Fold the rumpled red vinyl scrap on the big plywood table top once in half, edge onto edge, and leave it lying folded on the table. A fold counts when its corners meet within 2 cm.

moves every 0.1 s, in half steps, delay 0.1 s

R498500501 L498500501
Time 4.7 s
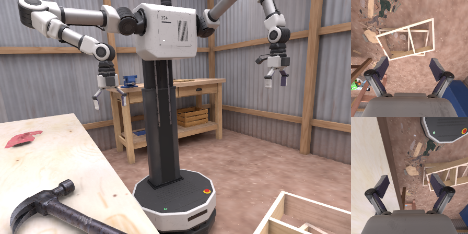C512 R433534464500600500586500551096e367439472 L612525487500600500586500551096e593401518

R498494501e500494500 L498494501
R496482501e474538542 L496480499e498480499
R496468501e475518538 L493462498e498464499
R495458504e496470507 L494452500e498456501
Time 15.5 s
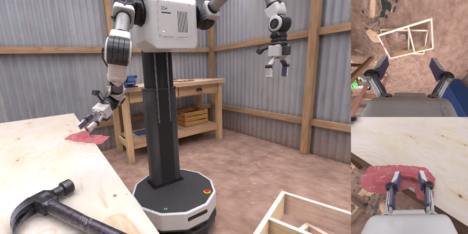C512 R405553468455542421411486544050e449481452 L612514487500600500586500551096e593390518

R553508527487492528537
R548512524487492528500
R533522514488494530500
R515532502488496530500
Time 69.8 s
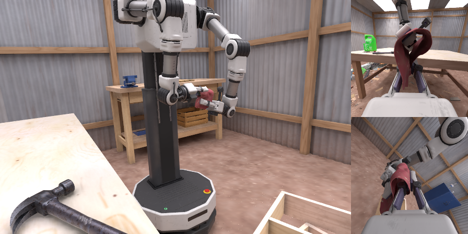C512 R533525499576500565544426449002e497447455 L529538497429465439435500576006e578480520

R498500501499498496500 L499502502505500495500
R498500499496498495500 L501504504509500489500
R498500499495498495500 L503504503511500487500
R498498501495500495500 L502504506511500487500
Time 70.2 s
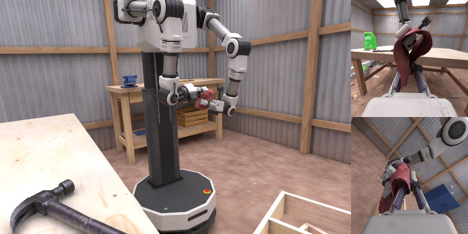C512 R533525498576500566543424450002e496448455 L530538498428470437434500575006e579478519

R498498501495500495500 L502504506509502487500
R496498501495500495500 L502504506509502489500
R496500501495500495500 L503504503509500489500
R498500501495500497500 L501506504511500487500
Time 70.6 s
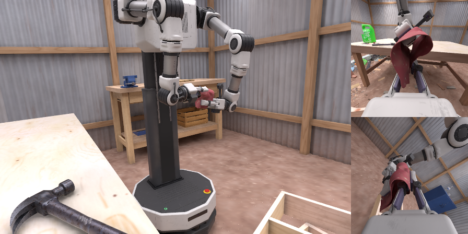C512 R533525499575500566540421453002e496447455 L531539499426482436435500576006e582473517

R498500501495500497500 L501506504511500487500
R496498501495500495500 L503504503509500489500
R496498499495500495500 L502504506509502489500
R498498499497500497500 L501502504509502489500
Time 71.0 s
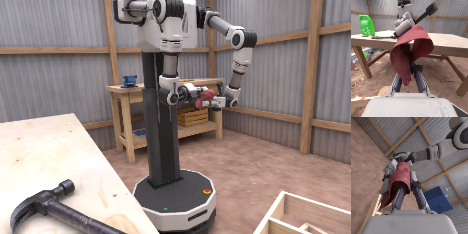C512 R533525499575500566538419456002e497447455 L532540499425493434434500575005e584469516

R498500501498500499500 L501502502506500492500
hold
hold
hold
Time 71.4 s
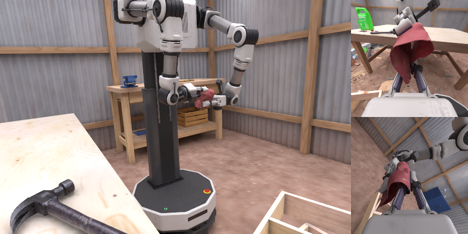C512 R534525499575500566537417458002e497447455 L532541500424501434434500576005e585466515

L498500501500500500495
hold
hold
hold
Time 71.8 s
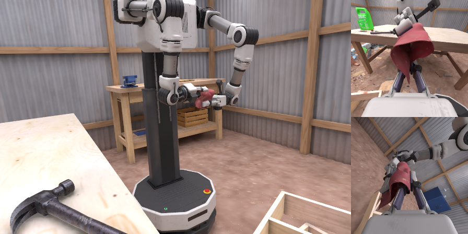C512 R534525499575500566537417458002e497447455 L532541500424500435435500576002e585466515

R498498499499500498511
R499500496
R493500490
R481500484
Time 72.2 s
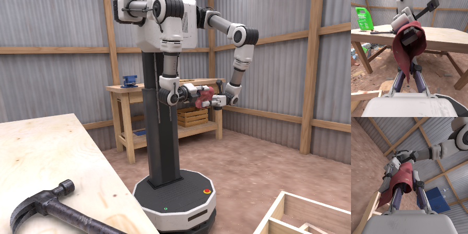C512 R534525498575499566536417458013e496447455 L532541500424500435435500576002e585466515

R468500474
R454500463
R446500457
R444500455
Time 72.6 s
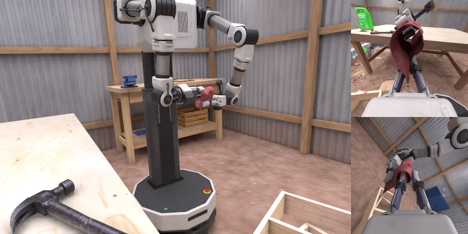C512 R526525491576500566536417458013e490447450 L532541500424500435435500576002e585466515

R452502461505500505500
R466508474516500514500
R480514489525500522500
R491516496527500524500
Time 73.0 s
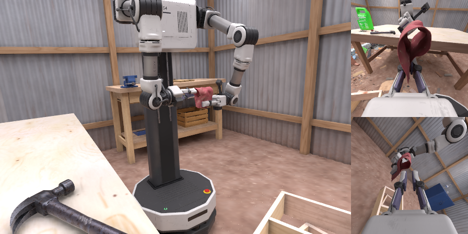C512 R517526484576500565542424451013e479448445 L532541500424500435435500576002e585466515

R494518502527500524500
R495518504527500524500
R495516504527500524500
R495518505530500525500 L496498501
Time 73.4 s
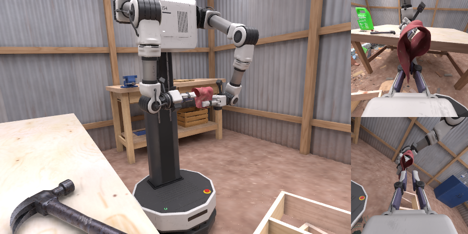C512 R517530484576500565554444437013e478452445 L532541500424500435435500576002e585466515

R497518503528500525500
R497518503527500524500
R497518503527500524500
R497518503527500524500
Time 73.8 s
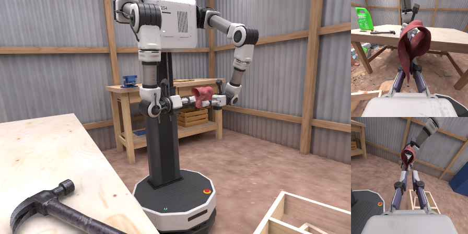C512 R516534485576500566563470428013e478456446 L532541500424500435435500576002e585466515

R496512501519500517500
R496506501508502508500
hold
R496500501500500500500
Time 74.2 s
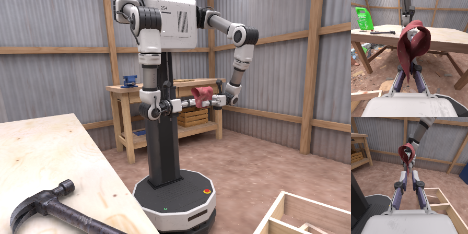C512 R516536485576500565564486425013e478458447 L532541500424500435435500576002e585466515

hold
hold
R499514504502500501500
R502526508505500505500
R505528511505500505500
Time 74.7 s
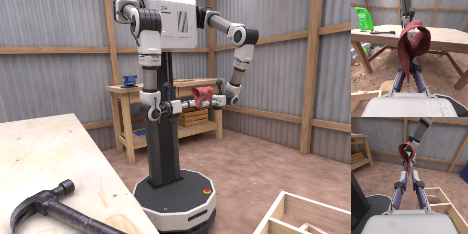C512 R516538485576500565565488425013e478459448 L532541500424500435435500576002e585466515

R511524516505500503500
R518516520
R522506521
R520502519 L498500501
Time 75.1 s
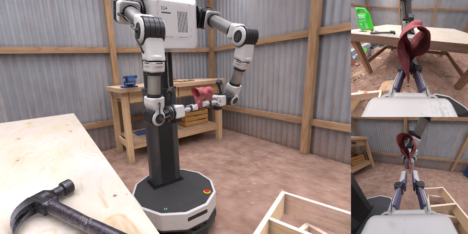C512 R520543489575499566565491425013e480465451 L532541500424500435435500576002e585466515

R515500517
R507500509
hold
hold
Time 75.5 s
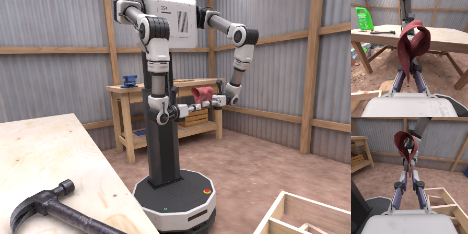C512 R523543491576499565565491425013e483465453 L532541500424500435435500576002e585466515

R496500501500500500487
hold
hold
hold
hold
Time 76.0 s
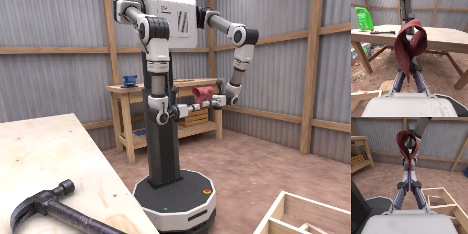C512 R523543491576499565565491425001e483465453 L532541500424500435435500576002e585466515

hold
L498500501500500500510
L498500501500500500506
hold
L498498501499500498500
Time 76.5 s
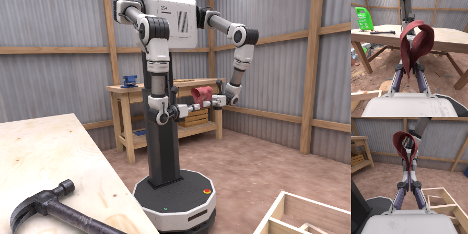C512 R523543492576500566565491425001e483465453 L532541500424500435435500576012e585466515

L501498502501500496500
R498498501 L504500505503500495497
L504500507505500495500
L504500507507500494506
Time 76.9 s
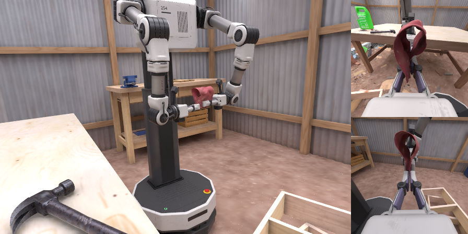C512 R523543492576500566565491425001e483465453 L533541500424503435435501576002e586465515

L507500509506500492500
L508498508506500492500
L506498507507500494497
L504500505507502494500
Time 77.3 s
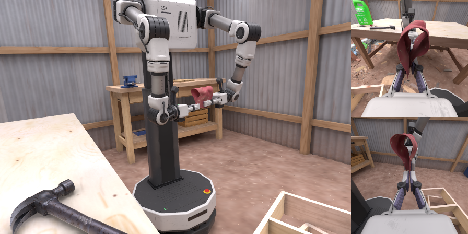C512 R523543492576500566565491425001e483465453 L534541502425509435434500575007e588462514

L501498504503502495505
L499498504501500498500
L499500502
hold
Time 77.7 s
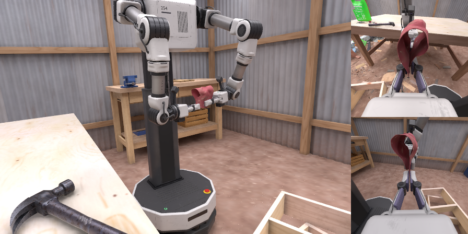C512 R523543492576500566565491425001e483465453 L535540503425514435435500576006e589460514

hold
hold
hold
L498500501500500500495
hold
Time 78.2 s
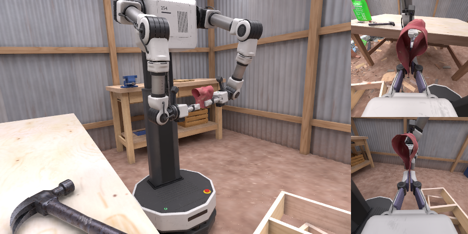C512 R523543492576500566565491425001e483465453 L535541503425514435435500576006e589460514

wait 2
R498500501500500500540
R498500501500500500540
R498500501500500500540
R496500501500500500540
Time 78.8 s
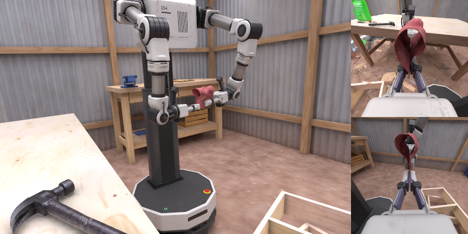C512 R523543492576500566565491425001e483465453 L535541503425514435435500576002e589460514

R496500501500500500540
R498500501500500500540
R498500501500500500532
hold
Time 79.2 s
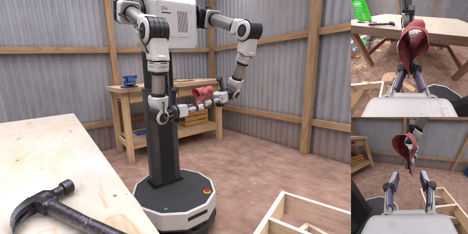C512 R523543492576500566565491425055e483465453 L535541503425514435435500576002e589460514

hold
hold
R499494502502500501500
R502482506505500505500
R509466510508500508500
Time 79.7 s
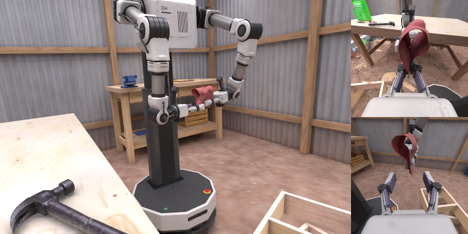C512 R523542492576500565565492425066e484464453 L535541502425514435435500576002e589460514

R517450516508500508500
R525444524505500505500
R533450530
R534464532
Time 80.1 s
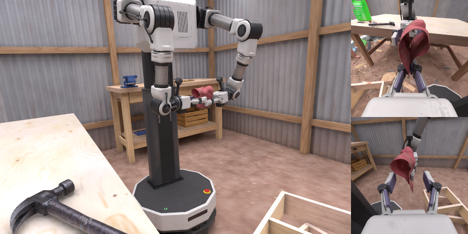C512 R527533495576501565565500424066e489455452 L535541502425514435435500576002e589460514

R533478530
R525488524
R515492517
R504496507500500500460
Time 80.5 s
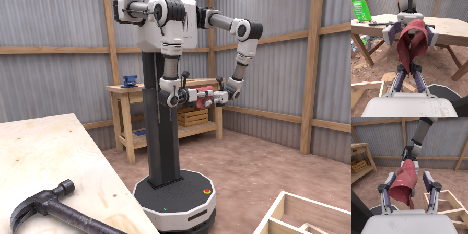C512 R534527502576501565565500424066e498450456 L535541503425514435435500576002e589460514

R499494502500500500460
R498494501499500498460
R498494501499500498469
R496492501
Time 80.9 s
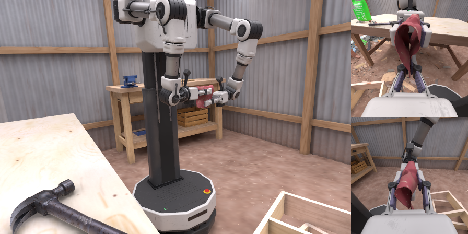C512 R535526502576501565565500424025e499449457 L535541503425514435435500576002e589460514

R496490501
R498488501
R498486501
R498484501
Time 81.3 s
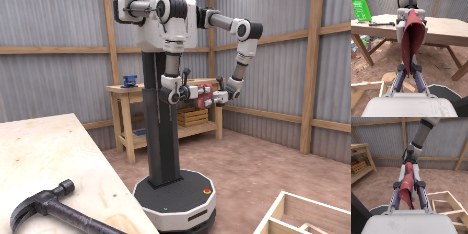C512 R535524503576500565565500424017e499447457 L535540502425513435435500576002e589460514

R498484501
R498488501
R498492501
hold
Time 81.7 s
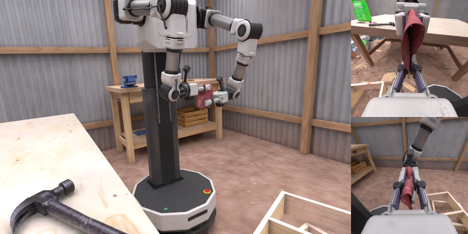C512 R535522503576500565565500424017e500444457 L535540502425513435435500576002e589460514

hold
hold
R496498499502500499492
R496496499
R496494501
